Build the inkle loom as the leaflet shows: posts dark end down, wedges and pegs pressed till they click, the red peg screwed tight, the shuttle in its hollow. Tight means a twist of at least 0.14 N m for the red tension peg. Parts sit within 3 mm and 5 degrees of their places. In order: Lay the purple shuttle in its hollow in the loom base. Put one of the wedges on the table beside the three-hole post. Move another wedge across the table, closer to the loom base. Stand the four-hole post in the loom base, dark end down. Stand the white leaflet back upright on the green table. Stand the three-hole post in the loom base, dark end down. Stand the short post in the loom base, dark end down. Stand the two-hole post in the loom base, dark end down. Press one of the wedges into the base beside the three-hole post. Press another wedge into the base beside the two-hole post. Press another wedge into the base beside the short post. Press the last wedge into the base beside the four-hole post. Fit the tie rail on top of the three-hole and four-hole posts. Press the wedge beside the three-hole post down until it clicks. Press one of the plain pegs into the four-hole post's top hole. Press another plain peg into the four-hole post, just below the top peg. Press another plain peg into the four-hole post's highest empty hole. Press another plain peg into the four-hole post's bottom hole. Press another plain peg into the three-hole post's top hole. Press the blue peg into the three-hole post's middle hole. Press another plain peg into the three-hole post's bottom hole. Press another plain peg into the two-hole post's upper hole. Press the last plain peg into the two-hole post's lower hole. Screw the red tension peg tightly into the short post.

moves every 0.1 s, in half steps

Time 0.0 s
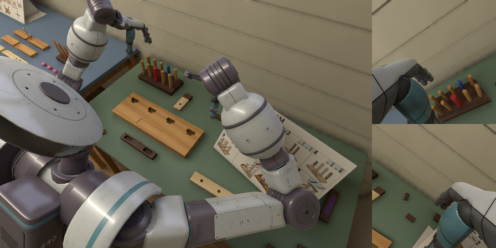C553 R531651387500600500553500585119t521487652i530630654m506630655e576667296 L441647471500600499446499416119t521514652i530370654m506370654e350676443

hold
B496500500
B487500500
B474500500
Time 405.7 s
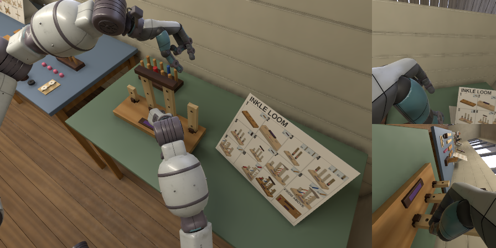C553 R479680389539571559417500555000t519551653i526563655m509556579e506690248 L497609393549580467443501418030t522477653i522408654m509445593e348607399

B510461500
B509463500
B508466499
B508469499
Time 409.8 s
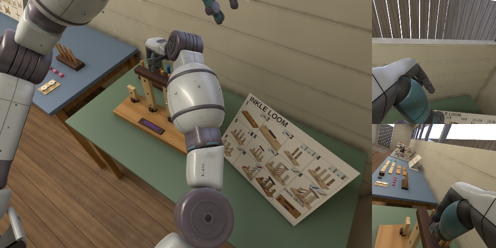C553 R466633416471594518459471586000t519551653i526563655m509556579e506622278 L522559375549580467443501418030t522477653i522408654m509445593e387586372

hold
R502502499
L498500501
hold
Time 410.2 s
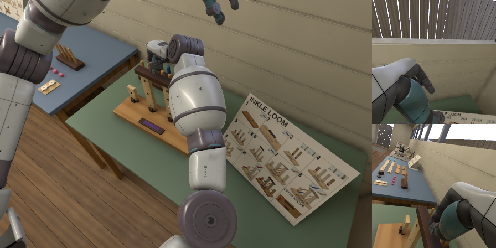C553 R466635416472594519459471586000t519551653i526563655m509556579e507622277 L522559375549580467443501418030t522477653i522408654m509445593e387586372

hold
R503502501
R503506501e502494495
R505510502e502490499
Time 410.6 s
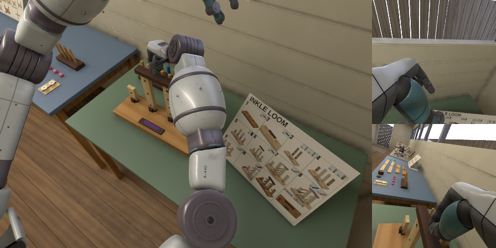C553 R467635416472594519459471586000t519551653i526563655m509556579e507621277 L522559375549580467443501418030t522477653i522408654m509445593e387586372

R505512502e502490499
R503510503e501492497
R501506502501500502500e504488492
Re502494499
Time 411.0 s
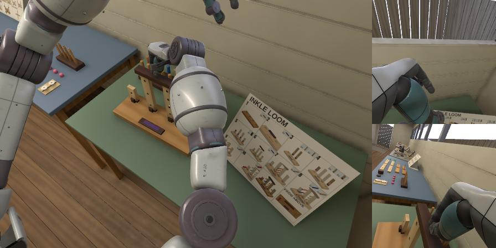C553 R467637416471594519459470586000t519551653i526563655m509556579e507619276 L522559375549580467443501418030t522477653i522408654m509445593e387586372

hold
hold
hold
hold
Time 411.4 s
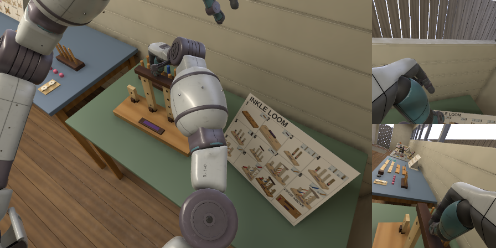C553 R467638416471594519459470586000t519551653i526563655m509556579e508619276 L522559375549580467443501418030t522477653i522408654m509445593e387586372

R500502500
R502508499
R502514499
R500520500
R501524504
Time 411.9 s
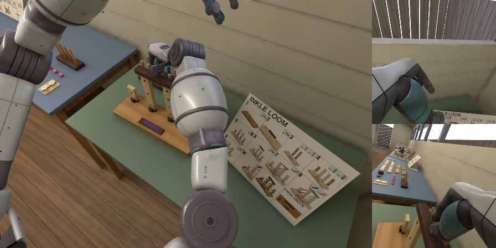C553 R467638416471594519459470586000t519552652i526564655m509556579e508620276 L522559374550580467443501418030t522477653i522408654m509445593e387586372

R503528507
R504532509
R504534511
R505536513
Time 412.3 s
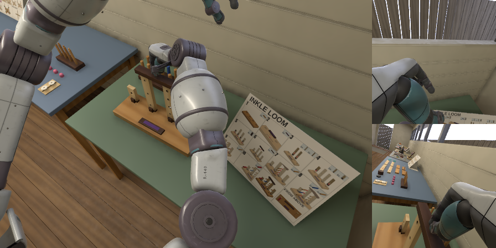C553 R468638416471594519459470586000t519554652i525565655m509556579e507621276 L522558374550580467443501418030t522477653i522408654m509445593e387586372

R506536515
R505538513
R502538512
hold
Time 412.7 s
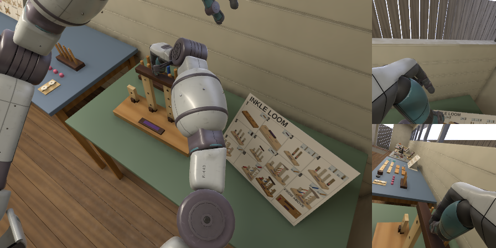C553 R468638417470594519460469586000t520554652i525566655m509556579e507621277 L522558374550580467443501418030t522477653i522408654m509445593e387586372

hold
Lt500501500i500498501m500500501
Lt500508501i501492501m499499513
Lt500521501i505477502m498488538
Lt500528500i510469499m497456556
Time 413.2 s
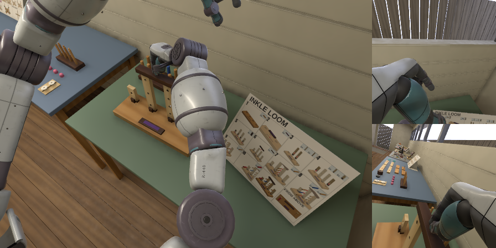C553 R468638417470594519460470586000t520554652i525566655m509556579e506621277 L522558374550580467443501418052t521490655i524392657m507442618e387586372

Lt500528498i510473498m500435547
Lt500519497i507485498m502444524
Li503494499m503468505
Lm502482500
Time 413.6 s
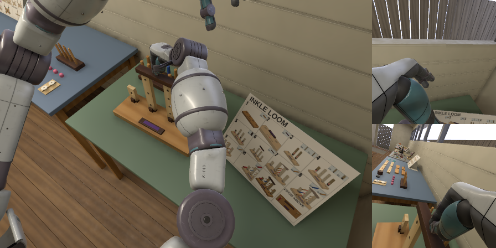C553 R468638417470594519460470586000t520554652i525566655m509556579e506621277 L522558374550580467443501418116t521513652i533371654m508380655e388586372

hold
R499540509
hold
hold
R502540510
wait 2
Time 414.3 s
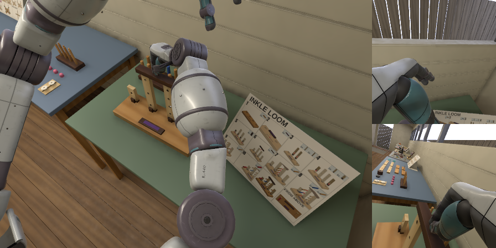C553 R468638417470594519460469586000t520555651i525566656m509556579e507621277 L522558374550580467443501418119t521514652i533371654m509370655e387586372

Rt505523490 L492512524499498503500t500493502i501504501m500502500
L477518541499494503500t500490502i501508501m500506500
L459526562498490505500t500487501i500510500m500509500
L446532574498486505500t500488500i500511500m500511500
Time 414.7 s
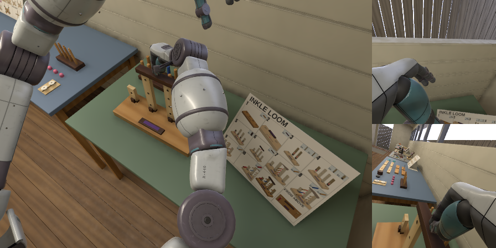C553 R469638417470594519460469586000t520555651i525566656m509556579e507621277 L519560378550581468445500416111t522506654i534377655m509373655e384588373

L438536585496484508500t500491500i500510500m500511500
L433540589497484510500t500491500i500510500m500511500e458530518
L432540592497484510500t500490500i500511500m500511500
L434544591499482509500t500489500i500511500m500511500
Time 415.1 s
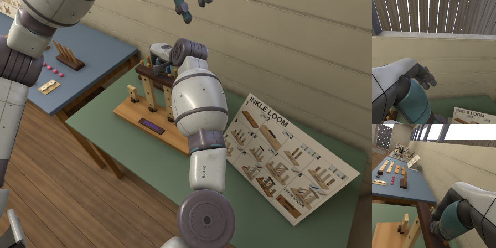C553 R468638417470594519460469586000t520555651i525566656m509556579e507621277 L505566393549583472455496411085t522494654i534390655m509387654e375594377

L436544590499482509500t500490500i500511500m500511500
L436546590498482511500t500491500i500511500m500511500
L437550590498482511500t500491500i500511500m500512500e460514507
L439556589498482511500t500492500i500511500m500512500e457514505
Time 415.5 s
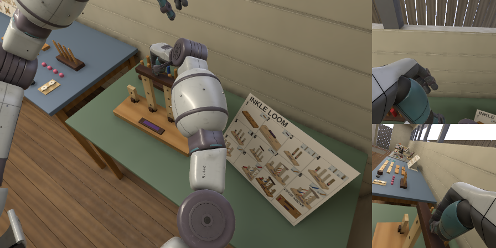C553 R468638417470594519460469586000t520555651i525566656m509556579e507621277 L491574410547585477466493406059t522482654i534404655m509401655e367598379

L441558586500482511500t500491500i500511500m500512500
L442560586500482513500t500491500i500506500m500506500
L444566585499480513500t500492500i500504500m500505500
L446568584499480513500t500496500m500504500e474514504
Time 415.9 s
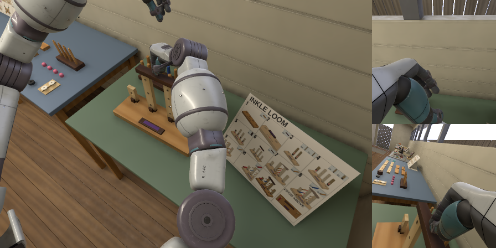C553 R468638417470594519460469586000t519555651i525566656m509556579e507621277 L477586427542589483481490402036t522470654i534415655m509413655e360602380

L448570584500480513500t500498499i500502499m500502499
L448570584501482515500t500492498i500505499m500505499
L452576582499482515500t500499500i500501500m500501500
L455580579499480515500i500499500
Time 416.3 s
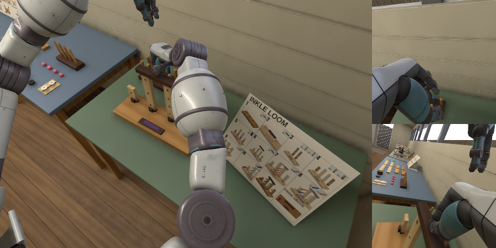C553 R468638417470594519460469586000t519555651i525566656m509556579e507621277 L466599443536593488495489401026t522465652i534419654m509418654e355606381

L456584576501480515500e484518504
L456584576501482515500i500499500e484518502
L458586576501484515500e491518504
L461590572501484515500e495522504
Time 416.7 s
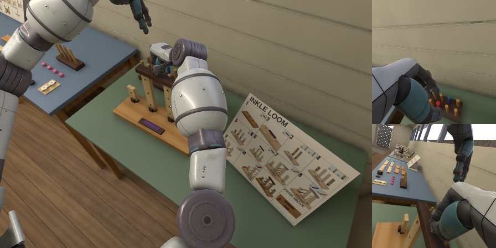C553 R468638417470594519460469586000t519555651i525566656m509556579e507621277 L456614457528596492508490401030t521467653i534417654m509417654e353610382

L463592572500484513500e498522505
L464594569500484513500
L466596568500484513500
L469600565501484515500
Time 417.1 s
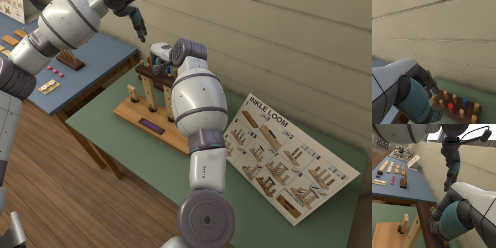C553 R468638417470594519460469586000t519555651i525566656m509556579e507621277 L448632469520598495520491402030t521467653i534417654m509417654e353615383

L470602562501486515500
L472602562503486514500e513522506
L473606559503488514500e512522504
L473604559502488512500e519522506
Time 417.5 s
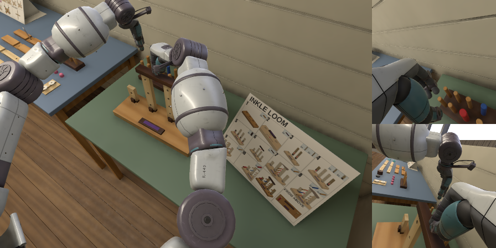C553 R469638417470594519460469586000t519555651i525566656m509556579e507621277 L442648479512599497529494404030t521467653i534417654m509417654e356620384

L475606559500488513500
L477600558502488512500
R500540511 L480590550502490512500
L483576540502490510500
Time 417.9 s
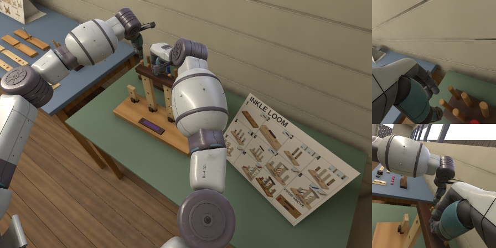C553 R469638417470594519460469586000t519555651i525566656m509556579e507621277 L436667490504600499537497407030t521467654i534417654m509417654e362626385

L490556531
L494542524501496504500
L496524517
hold
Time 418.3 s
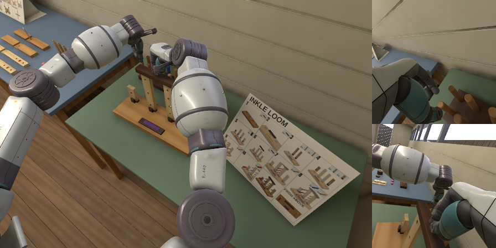C553 R468638417470594519460469586000t519555651i525566656m509556579e507621277 L433677494500600499540499409030t521467654i534417654m509417654e365629385

hold
hold
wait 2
L503512507
L504514509
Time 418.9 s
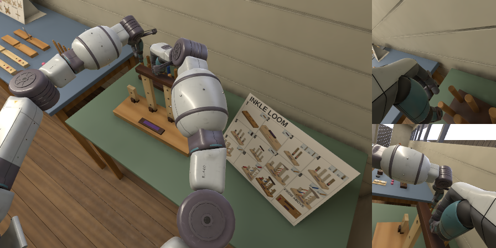C553 R468638417470594519460469586000t519555651i525566656m509556579e507621277 L433677495500600500540500409030t521467654i534417654m509417654e365629385

L506516511
L506514511
hold
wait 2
L503512503
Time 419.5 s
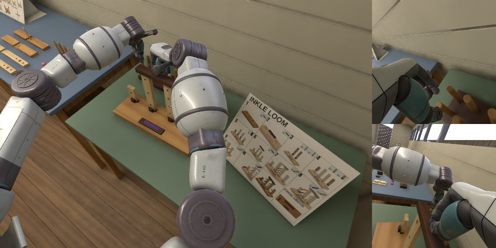C553 R468638417470594519460469586000t519555651i525566656m509556579e507621277 L433678495500600500540500409030t521467653i534417654m509417654e366629385

L507518502
L508528499e496500500
L508532499
L505532502
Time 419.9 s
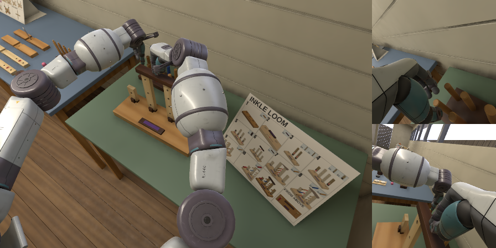C553 R469638417470594519460469586000t519555651i525566656m509556579e507621277 L434681494500600500540500409030t521467654i534417654m509417654e366630385

L504532505
L502528506
L504520505
L502514506
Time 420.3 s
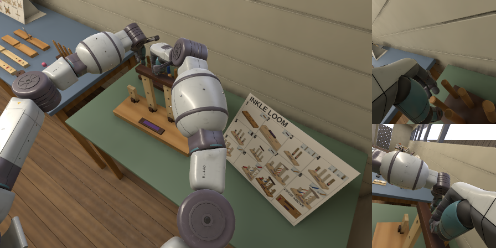C553 R468638417470594519460469586000t519555651i525566656m509556579e507621277 L434685494500600500540500409030t521467654i534417654m509417654e366631385

hold
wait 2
Lt500497500i500501500m500502500
Lt500494500i500504500m500505500
hold
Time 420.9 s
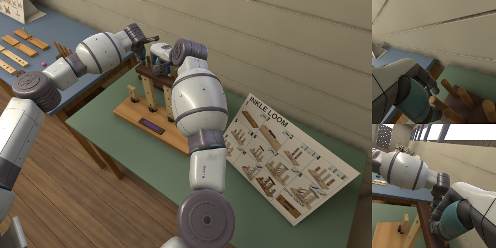C553 R468638417470594519460469586000t519555651i525566656m509556579e507621277 L434685494500600500540500409028t522466654i534418654m509418654e366632385

Lt500495500i500504500m500505500
Lt500495500i500504500m500505500
Lt500495500i500504500m500505500
Lt500495500i500504500m500505500
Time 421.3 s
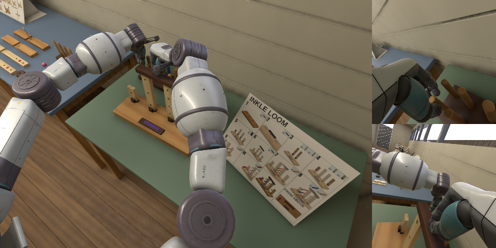C553 R468638417470594519460469586000t519555651i525566656m509556579e507621277 L434685494500600500540500409014t522459654i534423654m509425654e366632385

Lt500495500i500504500m500505500
Lt499500500i500504500m500501500
Li500505500
Lt500492497i499502499m500504498
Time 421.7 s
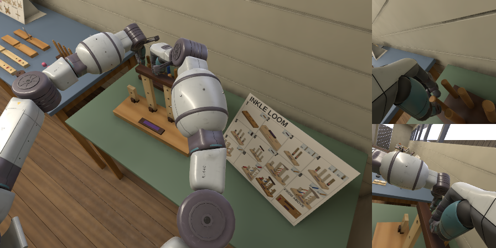C553 R468638417470594519460469586000t519555651i525566656m509556579e507621277 L434685494500600500540500409011t521458654i534427655m509427655e366632385

Lt501484495i499503498m500507497
Lt502484495
Li499505498
L502498506t501488496
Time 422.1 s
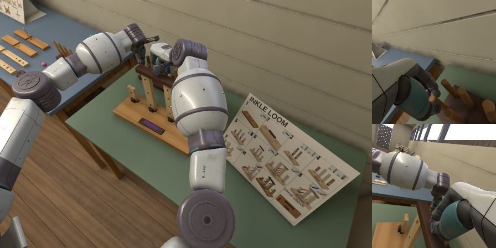C553 R468638417470594519460469586000t519555651i525566656m509556579e507621277 L434685494500600500540500409008t522455653i534426654m510428655e366632385

L502478506
L499454498504502500500
L494434483511504500500
L484424463520508501500e407472492
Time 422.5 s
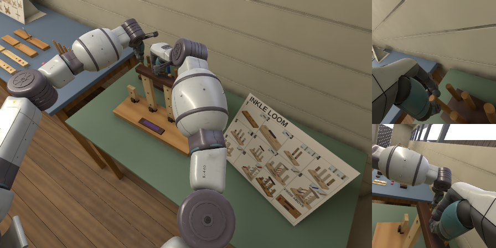C553 R469638417470594519460469586000t519555651i525566656m509556579e507621277 L434678493500600502540502408008t522455653i534426654m510428654e361629385

L476420447528510500500t500487496i499507498m499508497e384476488
L472422436533512503500t501485496e378486482
L472428431535512502500t501483494i499508497m499509496e385496477
L476434430535512502500
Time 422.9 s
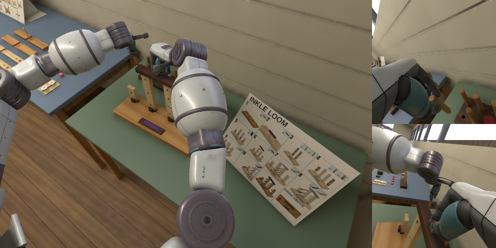C553 R468638417470594519459469586000t519555651i525566656m509556579e507621277 L429658480500596527532525409007t523454653i534427654m509428655e338625382

L477436427534512500500
L482440423534512500500t500484495
L484442418536510499500
L490448412536508499500
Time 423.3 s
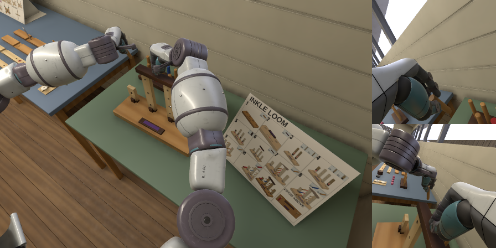C553 R468638417470594519460469586000t519555651i525566656m509556579e507621277 L425645467503588547525545414006t523454653i534427654m509428654e321627377

L497450407535508497500
L505456404533506498500
L511462404533504496500e476502488
L518468401533504496500e492500495
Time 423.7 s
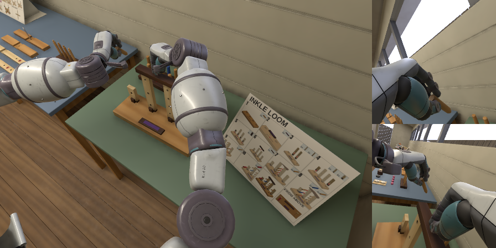C553 R468638417470594519459469586000t519555651i525566656m509556579e507621277 L424632445509571570523567429006t523454653i534427654m509428654e312630373

L522472400532504494500e500500500
L524480399530504495500e510502505
L529484400530504495500e521496509
L535494399533506496500e531498514
